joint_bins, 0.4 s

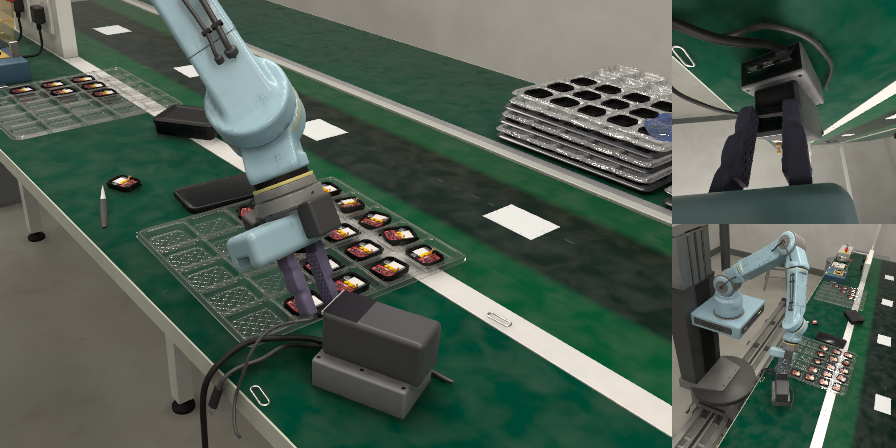R joints -1 47 -40 110 9 15 39, 503 -319 75, 7 -50 -86, 98 18 -3, 22. Torso joints 455. Camera 120 -815 484, 55 69 -47, 79 -62 2

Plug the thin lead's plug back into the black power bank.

129 129 129 127 128 128 128 43 128
